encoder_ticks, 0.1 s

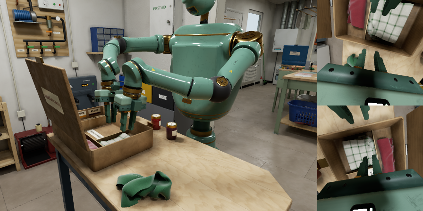R joints 95 18 -108 75 114 -68 -16, 561 -52 137, 14 21 -97, 99 0 14, 13. L joints 64 10 -56 75 89 -119 -1, 557 55 139, 14 -8 -99, -99 0 -14, 24. Torso joints 389. Base. Camera 943 638 438, -65 -70 -30, -73 68 1
3129,2249,820,2903,3343,1270,1870,13,2780,2164,1415,2897,3066,694,2041,24,389,0,0,2048

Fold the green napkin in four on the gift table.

3129,2247,819,2902,3343,1270,1872,13,2779,2167,1415,2900,3066,694,2041,24,389,-12,35,2049
